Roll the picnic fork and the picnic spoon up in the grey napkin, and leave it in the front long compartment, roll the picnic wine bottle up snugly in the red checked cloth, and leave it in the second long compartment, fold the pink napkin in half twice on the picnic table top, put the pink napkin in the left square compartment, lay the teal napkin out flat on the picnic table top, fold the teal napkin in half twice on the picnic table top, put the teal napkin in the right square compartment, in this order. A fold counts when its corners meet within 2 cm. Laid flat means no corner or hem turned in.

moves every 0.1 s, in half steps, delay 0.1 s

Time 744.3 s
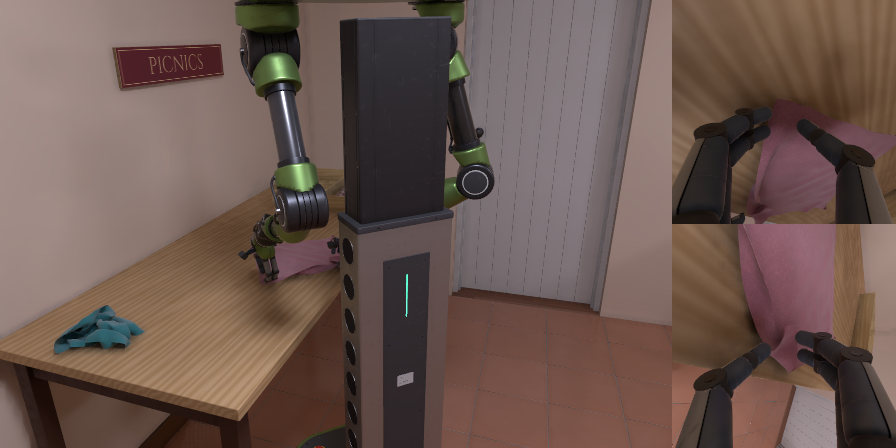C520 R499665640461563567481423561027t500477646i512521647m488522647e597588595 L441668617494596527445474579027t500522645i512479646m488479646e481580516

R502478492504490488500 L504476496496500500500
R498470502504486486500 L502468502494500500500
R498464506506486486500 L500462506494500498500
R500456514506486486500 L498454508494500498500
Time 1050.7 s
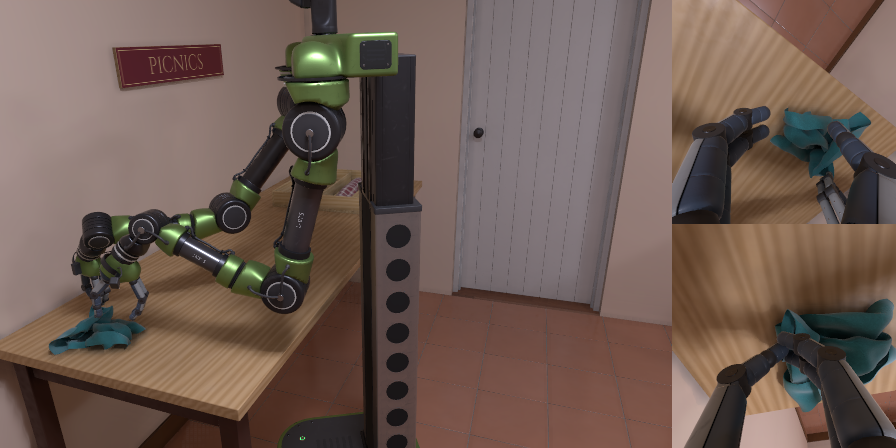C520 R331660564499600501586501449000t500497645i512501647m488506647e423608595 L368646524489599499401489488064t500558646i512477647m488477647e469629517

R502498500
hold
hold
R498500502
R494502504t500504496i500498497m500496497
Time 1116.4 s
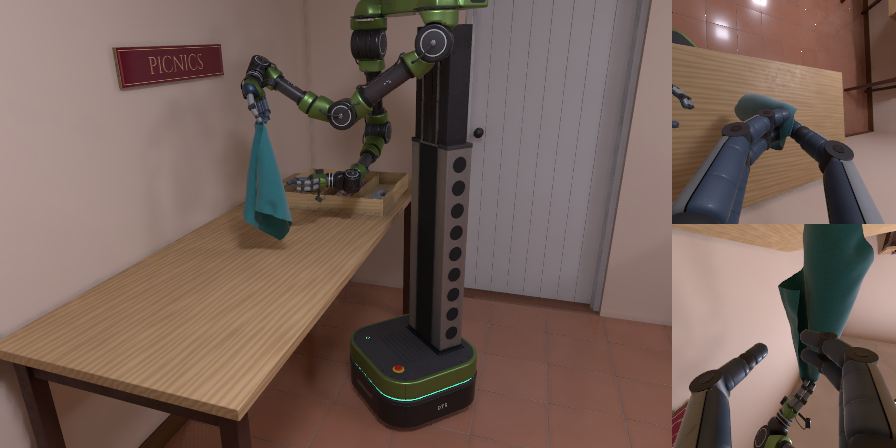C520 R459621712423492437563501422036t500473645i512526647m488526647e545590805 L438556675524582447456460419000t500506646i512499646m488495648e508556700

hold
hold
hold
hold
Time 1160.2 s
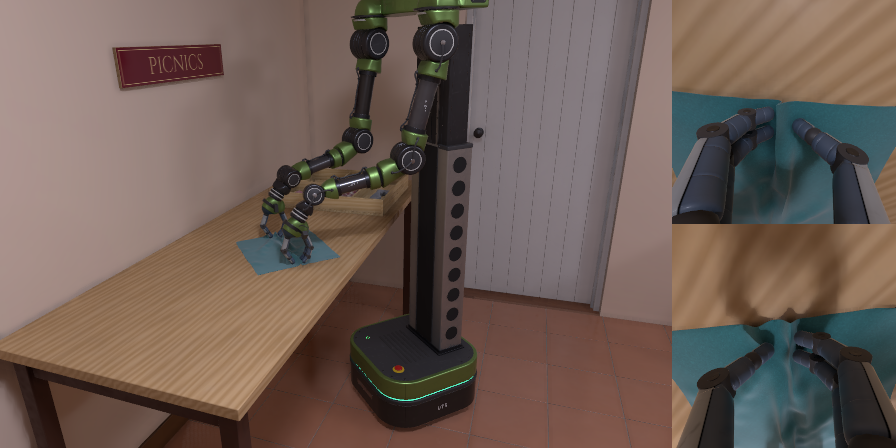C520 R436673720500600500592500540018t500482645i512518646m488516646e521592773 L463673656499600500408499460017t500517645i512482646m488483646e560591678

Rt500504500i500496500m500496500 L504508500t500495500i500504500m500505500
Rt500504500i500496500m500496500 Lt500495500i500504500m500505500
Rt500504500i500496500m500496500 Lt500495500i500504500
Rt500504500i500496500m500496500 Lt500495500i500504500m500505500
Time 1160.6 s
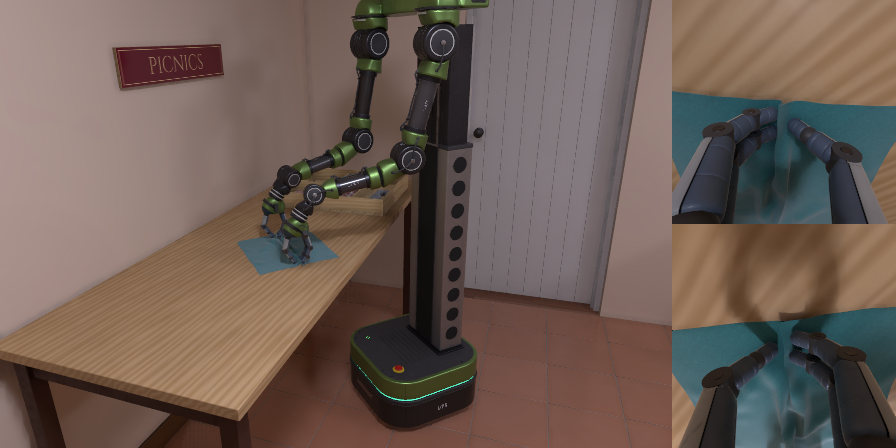C520 R436673720500600500592500540010t500486645i512515646m488511646e521592773 L463673656500600500408500461008t500512646i512486646m488488646e560591678

Rt500504500i500496500m500495500 Lt500495500i500504500m500505500
Rt500504500i500496500m500496500 Lt500495500i500504500m500505500
Rt500504500i500496500m500495500 Lt500494500i500504500m500505500
Rt500504500i500496500m500495500 Lt500494499i500504500m500506499
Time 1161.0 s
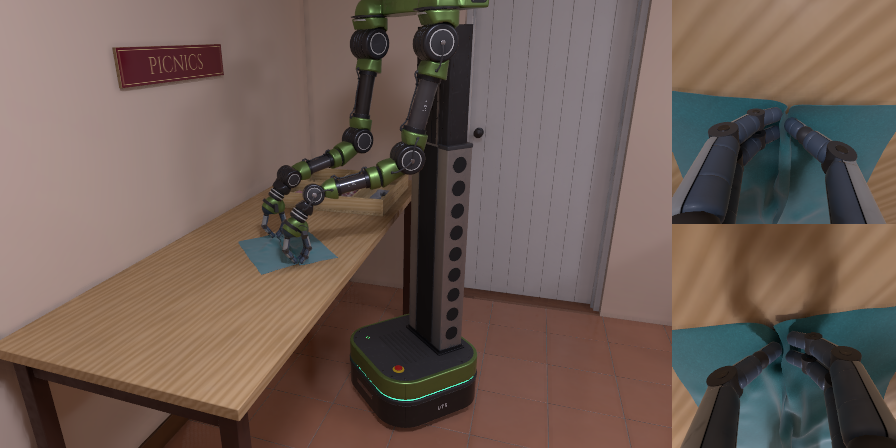C520 R436673720500600500592500540002t500490645i512511646m488507647e521592773 L462673656499600500408499461000t500508646i512491646m488492647e560591678

Rt500504500i500495500m500495500 Lt500493499i500505500m500506499
R502506502t500499500i500495500m500499500 Lt500497499i500505500m500507499
Rt500499500i500495500 Li500506500m500502499
Ri500494500 Li500507499
Ri500494500m500501500 Lt500495498i500503499m500504499
Rt500502499i500498499m500498499 Lt500491496i500504497m500507497
Rt500506498i500496498m500495498 Lt500488495i500506497m500509497
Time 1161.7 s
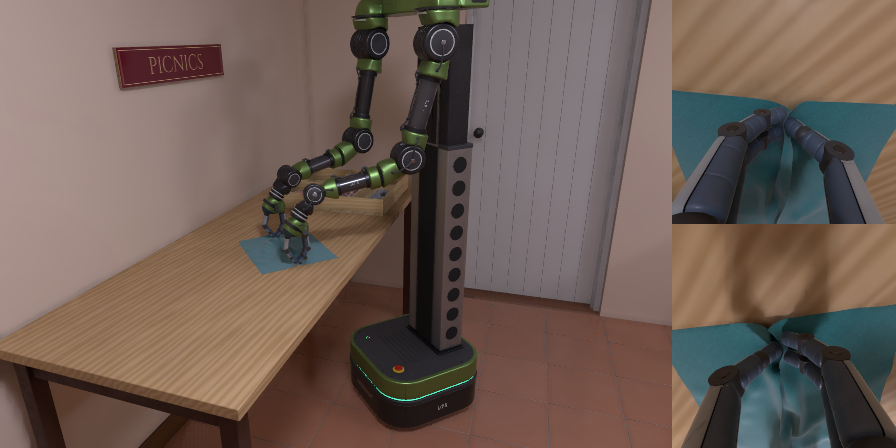C520 R436673720500600500592500540000t500489646i512505647m488506647e521592773 L463673656499600500408499461000t500508647i512494647m488494647e560591678

Rt500509496i500495497m500493497 Li500507497
hold
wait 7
R502502502t500510496i500492497m500492497 L508508502t500485493i500510495m500512495
R502498502t500513494i500489495m500489495 L508504502t500482491i500512494m500514494
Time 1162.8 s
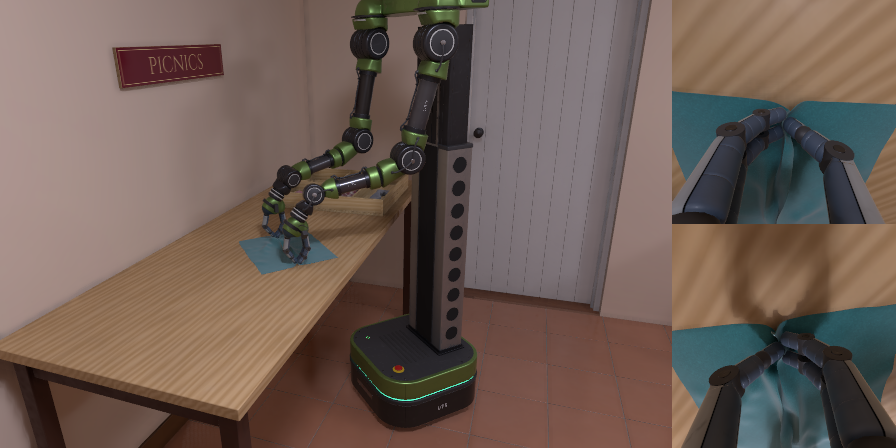C520 R436673720500600500592500540000t500492644i512505646m488504646e521592773 L463673656499600500408499461000t500508647i512494647m488494647e560591678

R502492502 L508498502
R500484502t500513494 L506492502500498498500t500482491
R500476500500498500500 L504482502
R500468500t500513494 L502470500500496500500
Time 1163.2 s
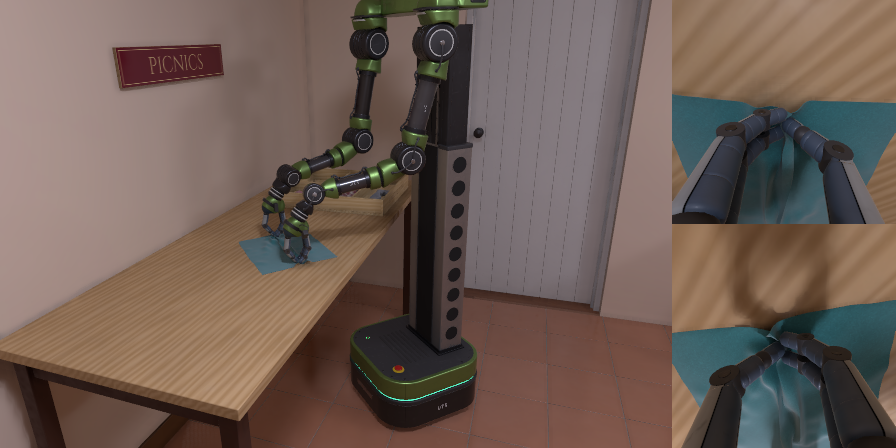C520 R436671720500600500592500540000t500492644i512504646m488504646e522592773 L463672656500600500408500460000t500506646i512495646m488494647e561591678

R500462500500496500500 L502462500
R500456498 L502456500500496500500
R500448498 L502450500
R500440498500498502500 L502444500500498502500
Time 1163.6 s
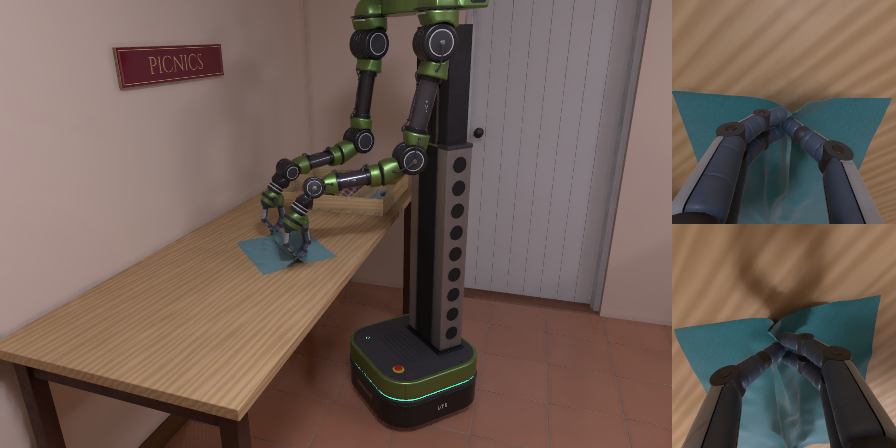C520 R436664719500600500591500542000t500492644i512504646m488504646e523593774 L463665656500600500409500458000t500506646i512495646m488494647e563592679

R500432500498500504500 L502436502498500504500
R500428500498500504500 L502428502
R500424500498500504500 L502424502498500504500
R500424500498500504500 L502422502498500504500i500512495
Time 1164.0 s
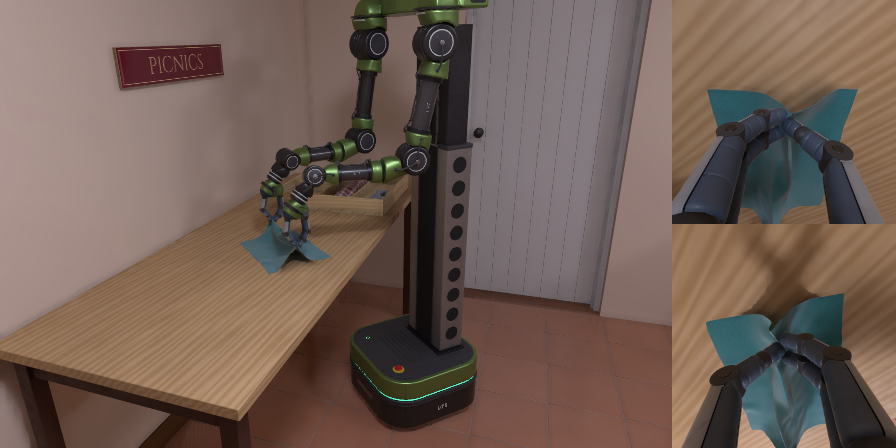C520 R435652719498600499591502542000t500492644i512504646m488504646e525593775 L463653656498600499409498458000t500506646i512495646m488494647e565592679

R500428498498500504500 L502426502498500504500
R496432496498500506500 L500428502498500506500
R490434494498500508500 L496432498496500506500
R484434492496502508500 L490434494496498508500
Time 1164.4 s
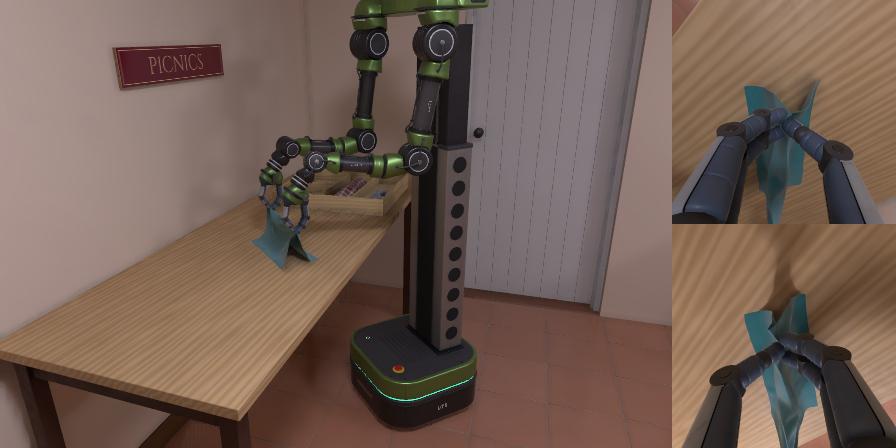C520 R435641719495600498591506542000t500492644i512504646m488504646e525593775 L463641656495600498409494458000t500506646i512495647m488494647e567593679

R474434488496502510500 L480434488496498510500
R468436486494502510500 L472436484496498510500
R462444484494502510500 L466442482496498510500
R460452484494502510500 L462452482494498510500
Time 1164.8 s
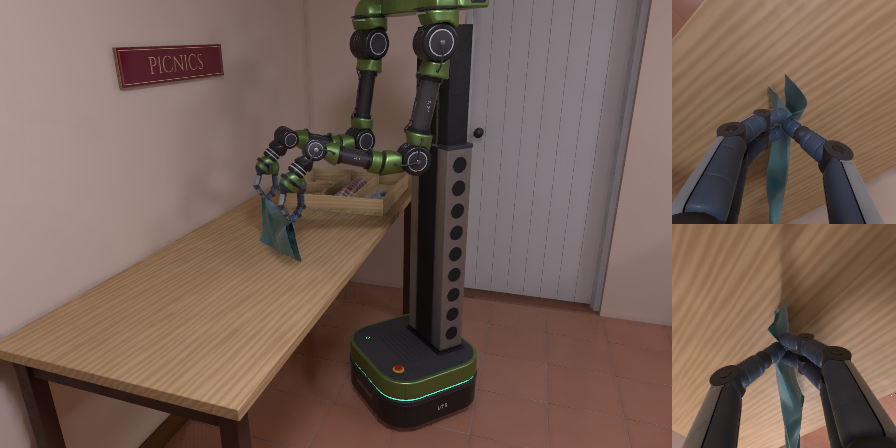C520 R429630716489599495591512541000t500492644i512504646m488504646e522593774 L458631654489599495410488457000t500506646i512495647m488494647e564592679

R458464482496502510500 L460464482494498510500
R458476482496502510500 L462476480494498510500
R458484480496502510500 L462484480496498510500
R458490478494502510500 L460490480496498510500
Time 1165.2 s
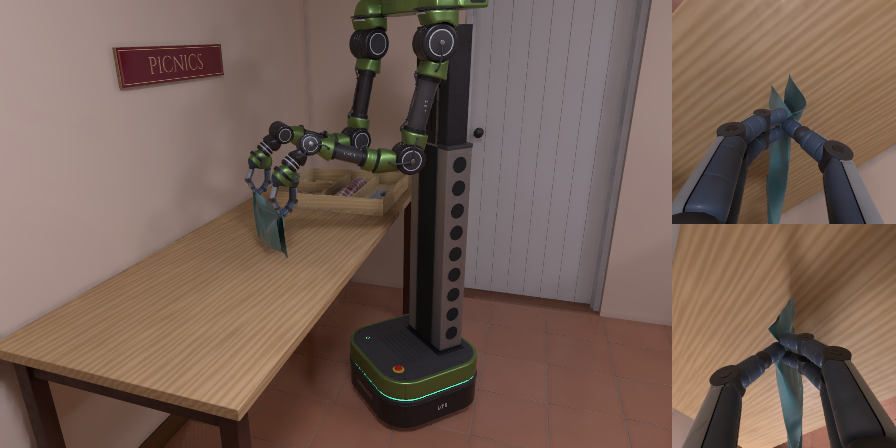C520 R422626713483598493590518539000t500492644i512504646m488504646e518591771 L451626651484598492412482457000t500506646i512495647m488494647e560591678

R458492478494500510500 L458494480496500510500
R458494478494500510500 L458496480496500510500
R462494482496500508500 L462498480496500510500
R468496486496502508500 L468498482496498508500
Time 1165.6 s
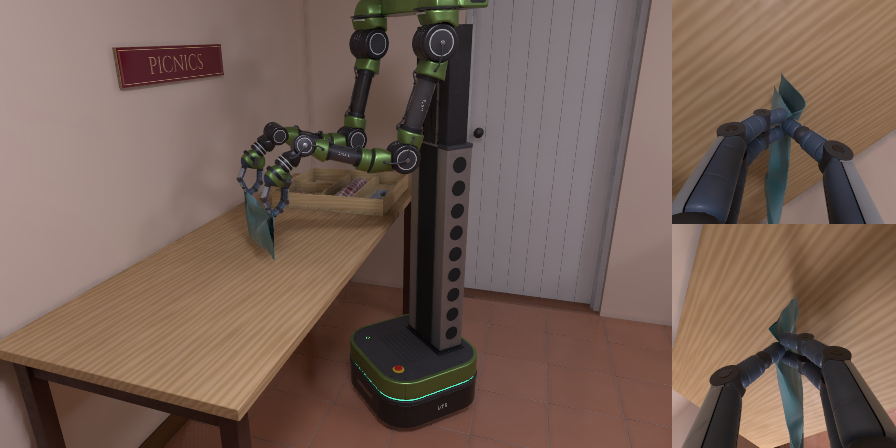C520 R414625710479597490589524538000t500492644i512504646m488504646e514590768 L444626647478597490413476457000t500506646i512495647m488494647e555590677

R474496488 L476498486496498506500
R482498490 L484498490
R490498494 L490496496498500504500
R496498498500500502500
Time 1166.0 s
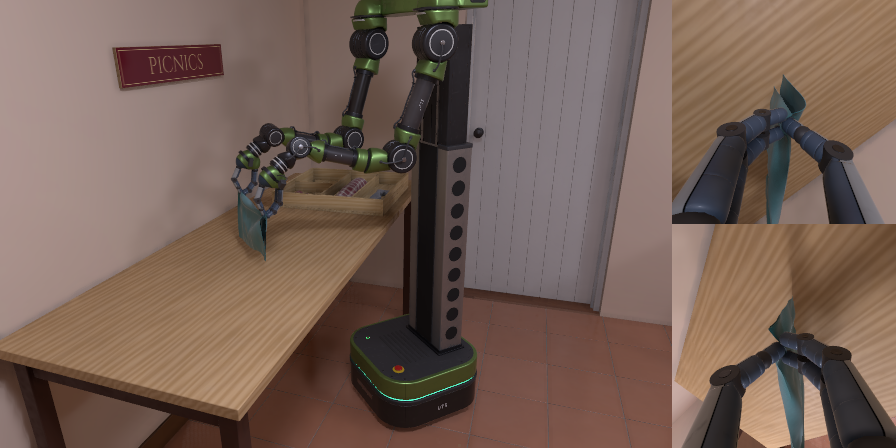C520 R410625708476597489589526537000t500492644i512504646m488504646e511589767 L440626645476596489414473456000t500506646i512495647m488494647e553589676

L500498500500500502500
hold
hold
hold
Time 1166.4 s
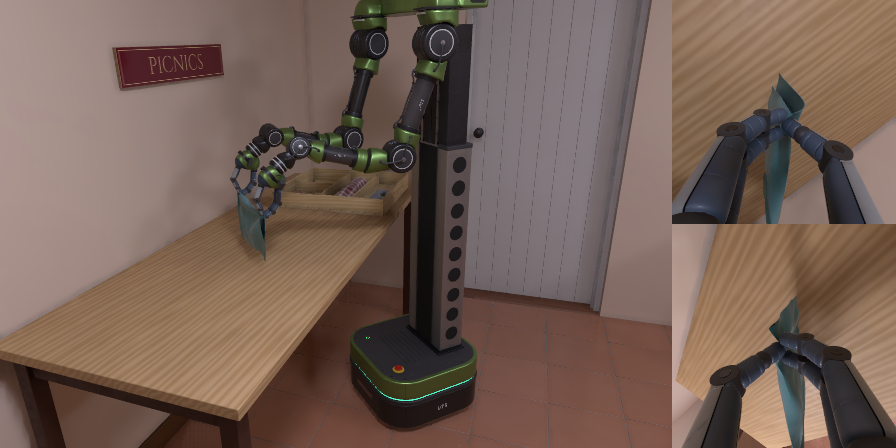C520 R410625708476596489589527537000t500492644i512504646m488504646e511589767 L440625645475596489414473456000t500506646i512495647m488494647e553589676

hold
R504498500
L504498502
hold
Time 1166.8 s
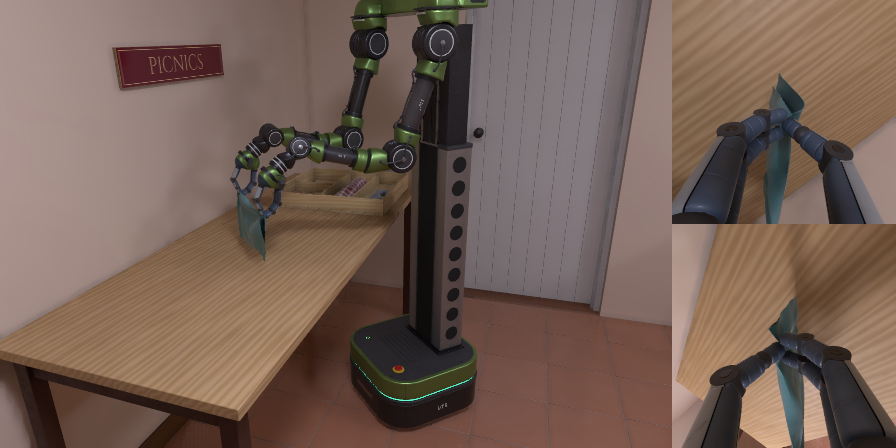C520 R410625708476596489589527537000t500492644i512504646m488504646e511589767 L440626645475596489414473456000t500506646i512495647m488495647e553589676

hold
L502498500
L502498500
hold
hold
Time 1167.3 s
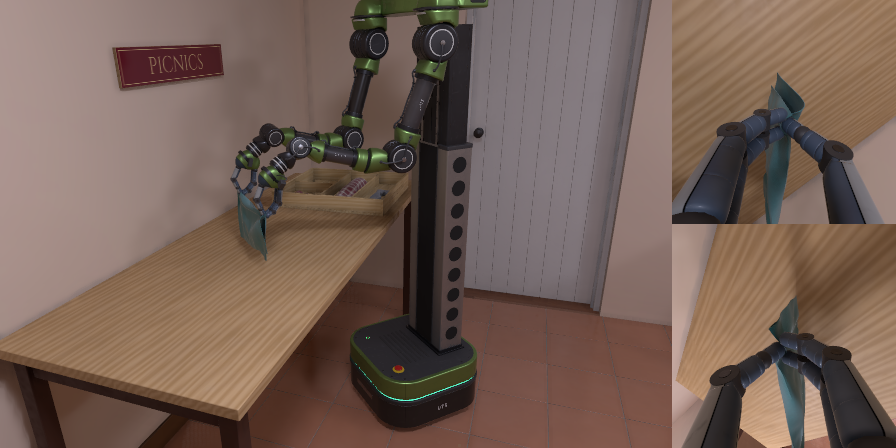C520 R410625708476596489589527537000t500492644i512504646m488504646e512589767 L440625645475596489414473456000t500506646i512495647m488495647e553589676

hold
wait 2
R494498498 L494498496
R486498494498500502500 L486498492
R476500488 L474498488500500502500
